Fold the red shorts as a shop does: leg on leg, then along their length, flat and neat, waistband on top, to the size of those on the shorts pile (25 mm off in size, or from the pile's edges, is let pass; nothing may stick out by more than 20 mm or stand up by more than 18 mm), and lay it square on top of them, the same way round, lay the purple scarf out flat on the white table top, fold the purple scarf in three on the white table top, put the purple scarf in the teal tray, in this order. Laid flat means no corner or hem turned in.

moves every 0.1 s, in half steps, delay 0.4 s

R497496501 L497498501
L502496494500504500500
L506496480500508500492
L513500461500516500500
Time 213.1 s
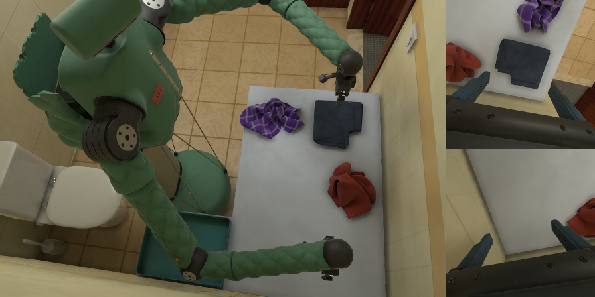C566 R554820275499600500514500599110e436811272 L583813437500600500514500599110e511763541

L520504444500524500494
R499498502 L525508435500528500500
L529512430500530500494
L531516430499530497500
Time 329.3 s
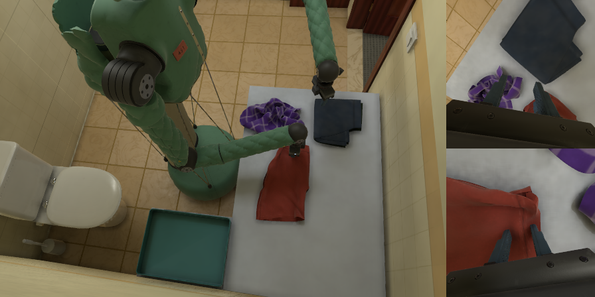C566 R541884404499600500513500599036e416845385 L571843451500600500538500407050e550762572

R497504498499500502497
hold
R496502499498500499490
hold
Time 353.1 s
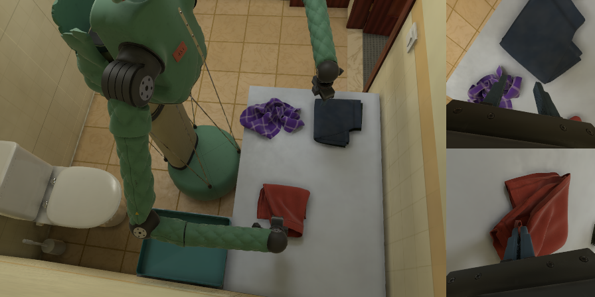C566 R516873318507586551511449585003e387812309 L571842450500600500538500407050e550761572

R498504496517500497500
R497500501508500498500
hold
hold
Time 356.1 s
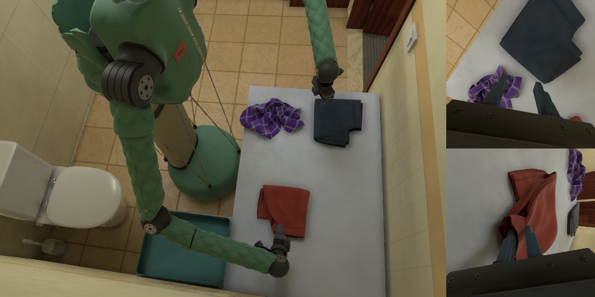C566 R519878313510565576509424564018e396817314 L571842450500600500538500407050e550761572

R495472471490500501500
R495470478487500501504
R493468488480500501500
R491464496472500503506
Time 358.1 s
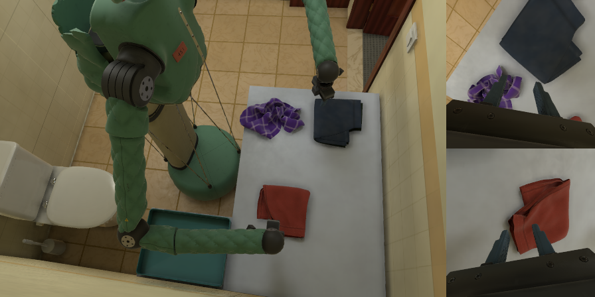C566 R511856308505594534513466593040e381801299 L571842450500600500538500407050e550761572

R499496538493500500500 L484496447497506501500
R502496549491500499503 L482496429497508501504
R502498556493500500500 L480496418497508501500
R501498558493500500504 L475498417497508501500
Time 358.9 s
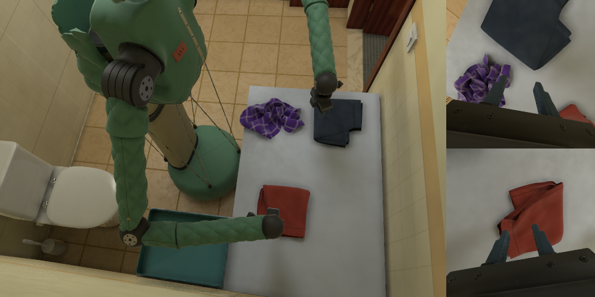C566 R511856319505596528514471595044e381803301 L566842432499600498532498405054e554766559

R498500547491500499500 L479508426497510501500
R498500547491500499500 L479510429496510499500
R499502545491500499500 L480506432494508501500
R499502545491500499500 L480506435496508502500
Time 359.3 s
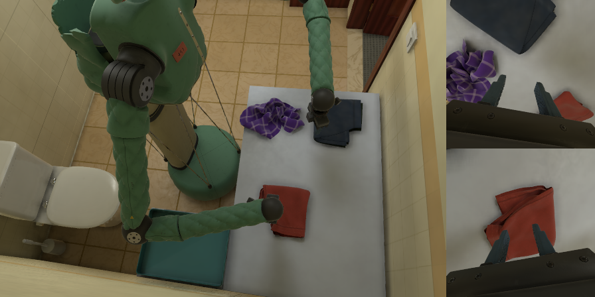C566 R512857331505598521513478597047e382806304 L561843414498600495525496403054e557770544

R499500542490500501500 L479508436497510501500
R499500538490500501504 L478510438496510499500
R500502536493500500500 L481512442496508499500
R499502535493500500504 L483512446496508499504
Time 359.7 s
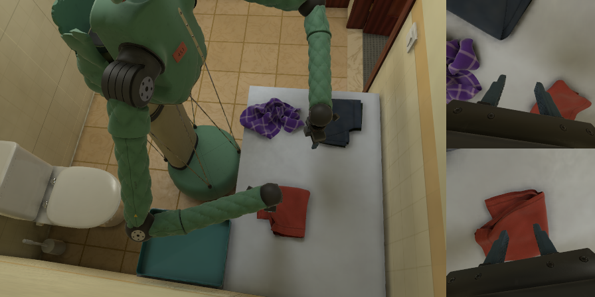C566 R512858340506599515513485598047e384809307 L557845398496600493519494402054e558773529

R498502532491500499500 L484510447494508501500
R500502533491500499500 L484510447496510502500
R500504529490500501500 L487512454497510501500
R499506528490500501500 L487514454496510499500e493506448
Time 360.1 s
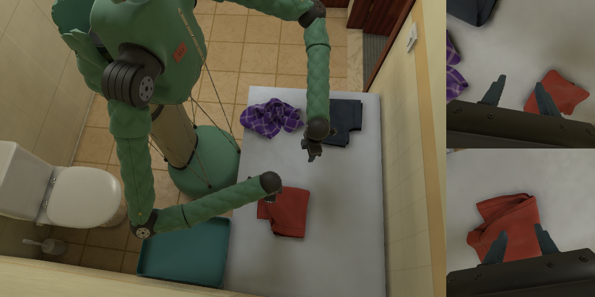C566 R512859348505600508514491599052e387812309 L553848385496600491512492401054e558777516

R499506523491500499500 L487514458494508501500
R500504522491500499503 L488514464494508501500
R501504520491500499500 L489516466497508501500
R501504520491500499500 L487516468497510501500
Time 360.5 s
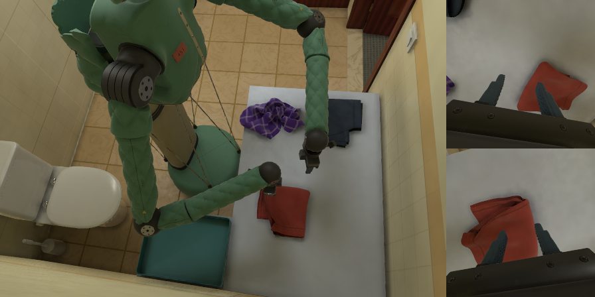C566 R512860354505600501513498599052e389815312 L550852373494599489505489401058e556779506

R500504514490500501500 L488516471496510499500
R498506513490500501503 L490518475496508499500
R500506512491500499500 L493516478496508502500
R500506512491500499500 L493518481496510502504
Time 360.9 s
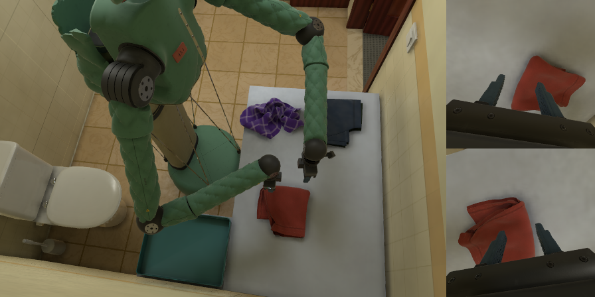C566 R512862358506600495514504599055e391817315 L548856365492599487499487401058e555781498

R497506508490500501500 L495518485497510501500
R497508505490500501500 L494518487496508499500
R499508504 L497518491496506499497
R501510503496500499504 L496520495497504501500
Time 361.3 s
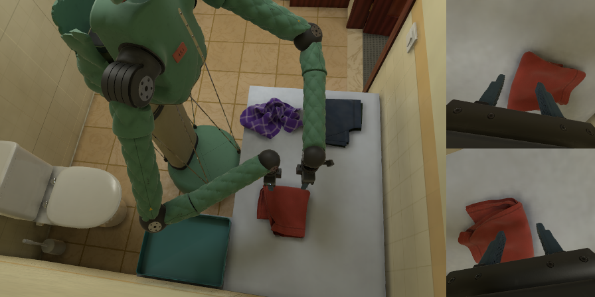C566 R513863360506599488514511598058e393819317 L546860359490598485492484402058e552783492

R500518500 L498524496
R500526500 L498530496
R498530499500500500497 L498532496
R496534499 L497534498
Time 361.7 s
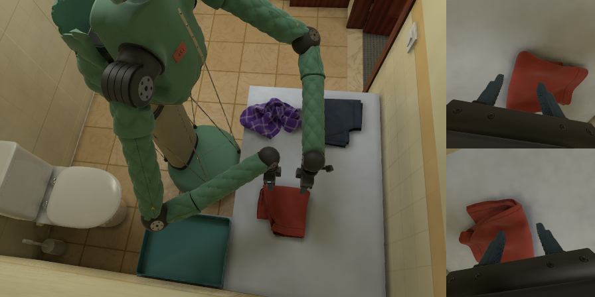C566 R512866361506598483514516598058e395820318 L545865356489598483486482403062e550785489

R495538497 L498532499
R496536495 L500530500
R499528494 L499524502
R499518497 L499516502
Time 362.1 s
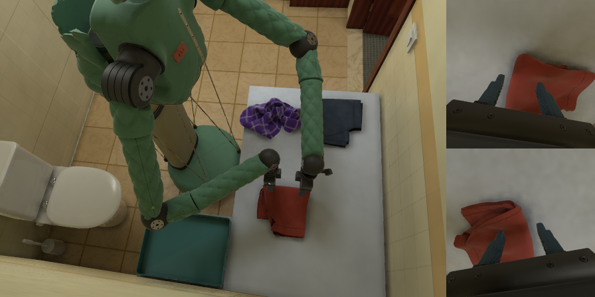C566 R513872360506598482514517598059e394820319 L545872355488598483486482403059e548788487

hold
hold
hold
hold
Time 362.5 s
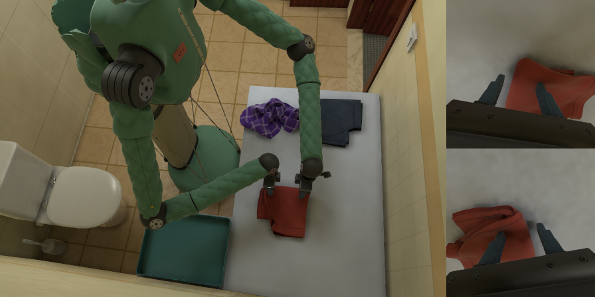C566 R512879359505598482514517598059e393821320 L545878354488598483486482403059e546790485

L499498504
R499498502
L499498504
hold
hold
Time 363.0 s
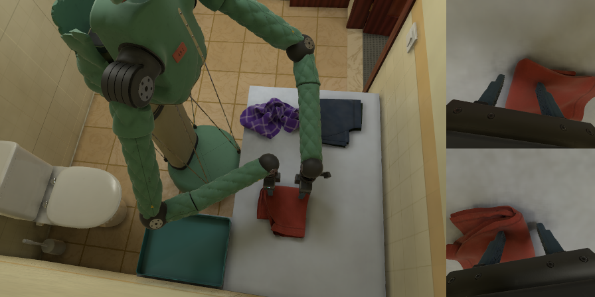C566 R512880359506598482514517598059e393821320 L545879354489598483486482403059e545791485

hold
R498492496500500500507 L498492496503500499507
R497486493501500498513 L499490490503500499513
R497488493 L499492490503500499500
R498492496 L499496494
R498498499 L498498499
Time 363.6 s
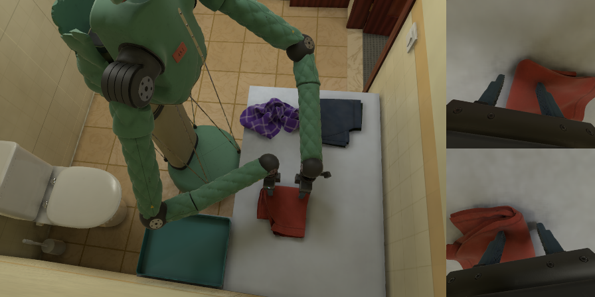C566 R512880359506598482514517598059e393821320 L545879354489598483486482403059e545791486

R499502502 L501502503
R499508504 L499508504
R499510504 L498510503e495500482
R498508503 L499506502
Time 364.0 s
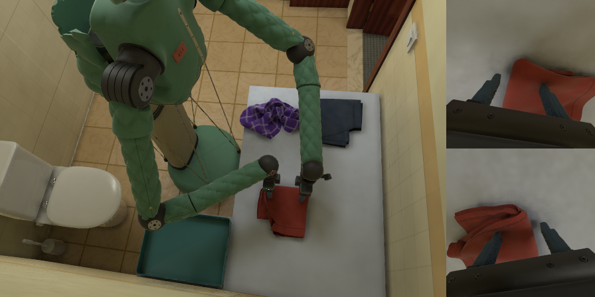C566 R512879357506598482514517598072e392820319 L545878352489598485486484402072e545790482

hold
hold
R499496502
hold
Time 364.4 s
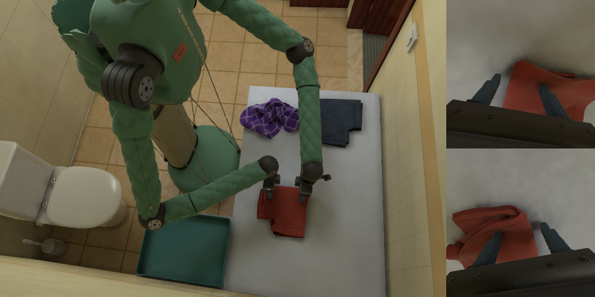C566 R512880357506598482514517598072e392821319 L545880352489598485486484402072e545790482

R499498502 L498498503
R499502502 L499502502
R499504502 L497504501
R500502500 L497502501
R500502500 L497502501
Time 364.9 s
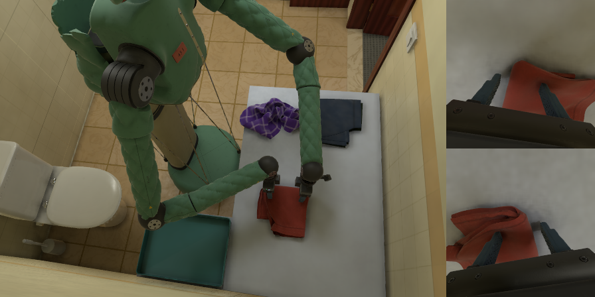C566 R512881357506598482514517598072e391821319 L546881352489598485486484402072e545790482

R499502502 L499502502
R499502502 L498502503
R499502502 L499500502
L497500501
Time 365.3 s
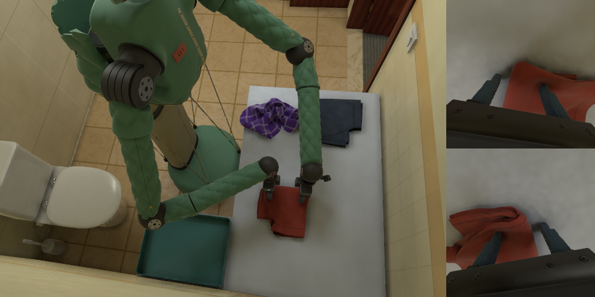C566 R512882357506598483514517598072e391821319 L545882352489598485486484402072e544790481

hold
hold
hold
R499498502500500500486 L499496502500500500485
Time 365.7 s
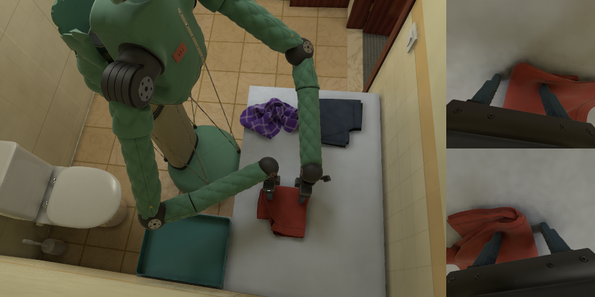C566 R512883357506598483514517598072e391821320 L545883352489598485486484402072e544791481

hold
hold
hold
R499500502
R499502502 L498500503
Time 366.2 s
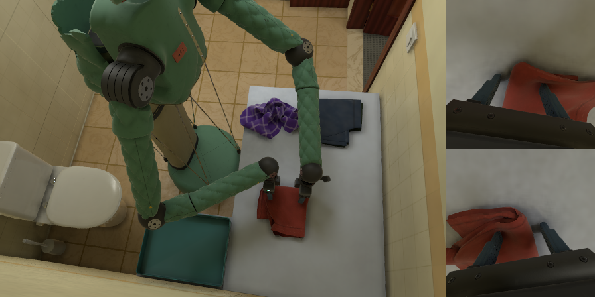C566 R512883357506598483514516598060e391821320 L545883352489598485486484402072e544791481

R499502502500500500485 L498500503500500500486
hold
L501498503500500500497
L501500503
L499502502
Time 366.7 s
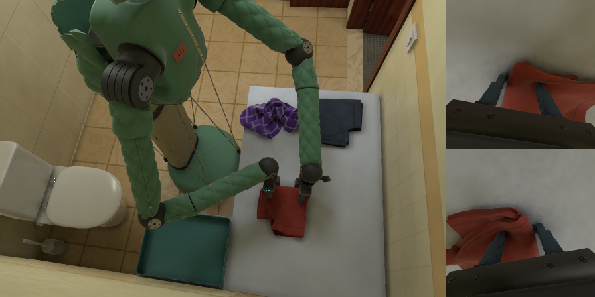C566 R512883356506598483514516598058e391821320 L545883352489598485486484402047e544791481

hold
R499502502500500500490 L499500502501500498490
R499502502500500500490 L499500502501500498490
R499502502500500500493 L499502502500500500496
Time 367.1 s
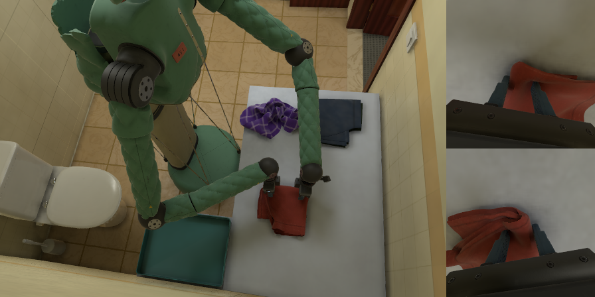C566 R512884356506598483514516598043e391821320 L545884352489598485486484402041e543791481

hold
hold
R499502504 L499502504
R499502504503500499490 L499502504500500500490
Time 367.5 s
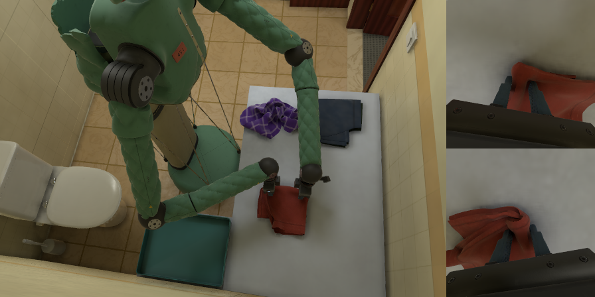C566 R512884356506598482514517598028e391821320 L545884351489598485486484402028e543791480

R498502503503500499490 L498502503500500500490
R497504501500500500492 L498504503503500499492
R499502502
hold
L499502504500500500500
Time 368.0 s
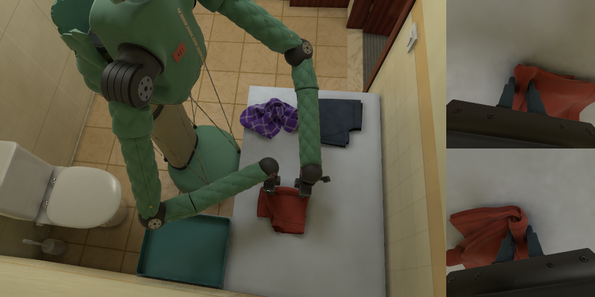C566 R512884356506598483514516598020e392821320 L545884351489598485486483402020e543791480

R497504501500500500492 L499502504500500500492
R497502501500500500492 L499504504500500500492
R497504501500500500494 L499504502500500500494
R497504501500500500494 L499504502500500500495
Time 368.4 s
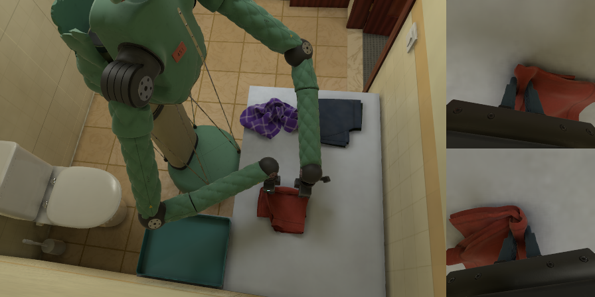C566 R512883357506598483513516598015e392821320 L545884351489598486486484402015e543791480

R497504501500500500494 L499504502501500498495
L501504503501500498495
L499504502500500500495
hold
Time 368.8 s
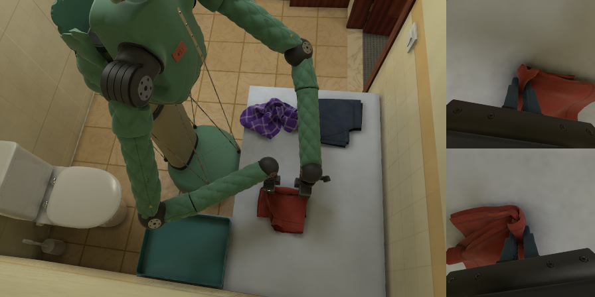C566 R512883357506598483513516598011e392821320 L545883352489598485486483402009e543791480

hold
hold
hold
R497496498 L499496502
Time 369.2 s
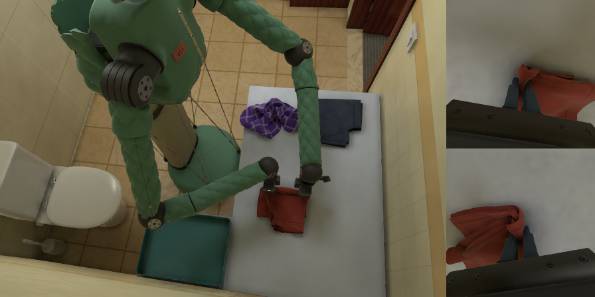C566 R512883357507598483513516598010e391821319 L545883352489598485486484402009e543791480

R494484494 L499484497
R495470490 L500468493
R494456487499502502500 L498454489
R494446484 L496444488
R494442484 L496442488
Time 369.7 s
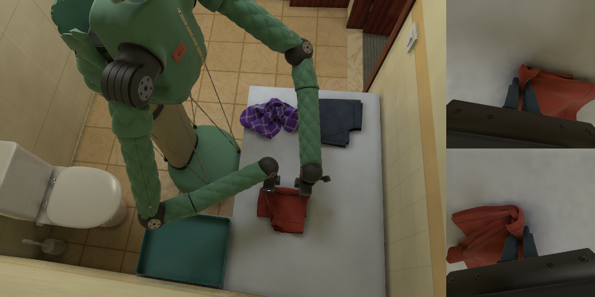C566 R512882356507598483513516598009e391821319 L545882351489598485486484402008e543791480

R495444482 L497442486497500501500
R496444481499500502500 L498442482
R496444473496500502500 L498444475
R496448469 L496446469498500499500
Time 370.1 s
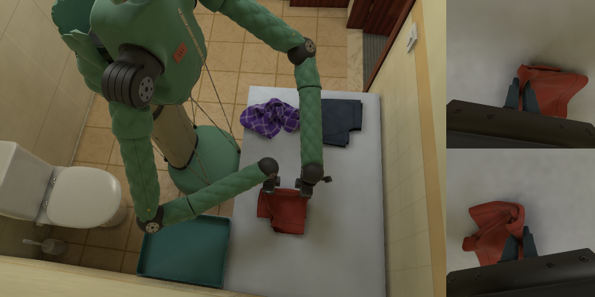C566 R511873352506598482514517598009e391818316 L545873348489598485486484402007e545788479

R496450466 L496448466497500501500
R495448468497502501500 L496446466497500501500e502476463
R497448472 L495444471497500501500
R498448477497500501500 L498444477
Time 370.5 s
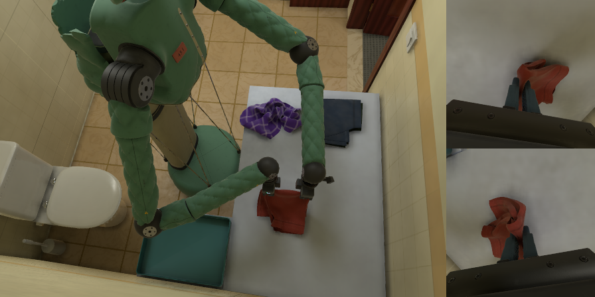C566 R511861347505598481514518597009e391814311 L544862343489598484486483403007e547784477

R500446486497498501500 L502448487497498501500
R501444491494496501500 L501444491496496499500
R503444495494494501500 L504442498496492499500
R507444497494492501500 L509442501494490501500
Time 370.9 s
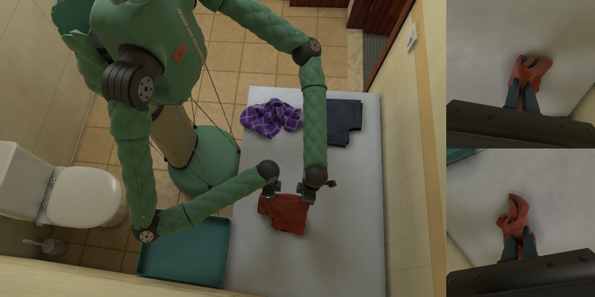C566 R510851340505598480515519597009e390810306 L544851336488598482486481403007e549779472

R509442497494490501500 L514442504494490501500
R512440496494490501500 L514440507494490498500
R512442496494490501500e534478481 L515440510494490498500
R511446498494490501500e534466470 L514444512494492501500
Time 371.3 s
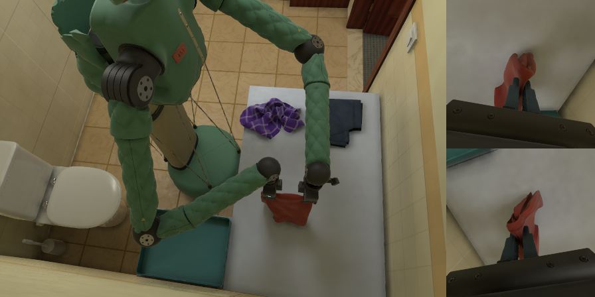C566 R511840338506597477511522597009e393806302 L545840334489597479490478403007e551775471

R509456501497492501500e530464469 L511456512497494501500
R504468501e524470475 L507468512497496501500
R500484500499498502500 L502482508
hold
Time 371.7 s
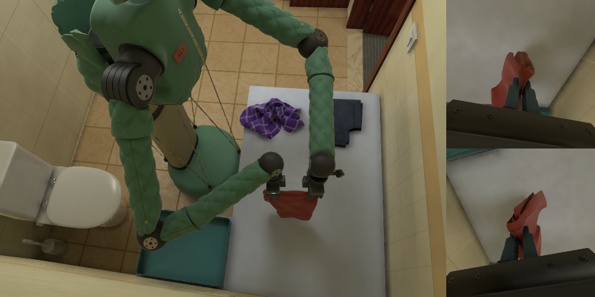C566 R514828336507596474503526596009e398802298 L548828335491596475497474403007e554772475

hold
hold
hold
hold
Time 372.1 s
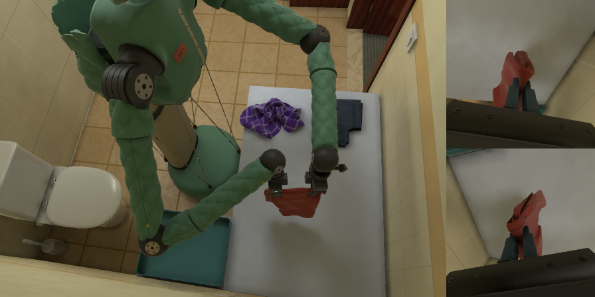C566 R515823336507596473500527596009e402796293 L549822336491596473500473404007e556770478

hold
hold
hold
hold
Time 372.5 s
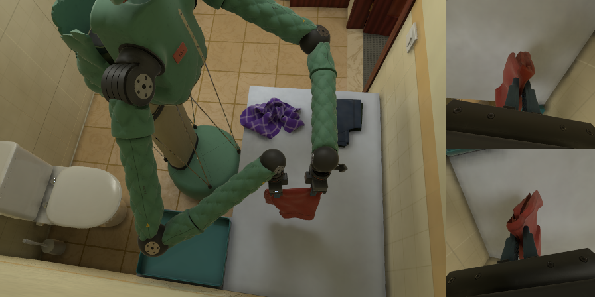C566 R515823336507596473500527596009e402796293 L549822336491596473500473404007e556770478

hold
hold
hold
hold
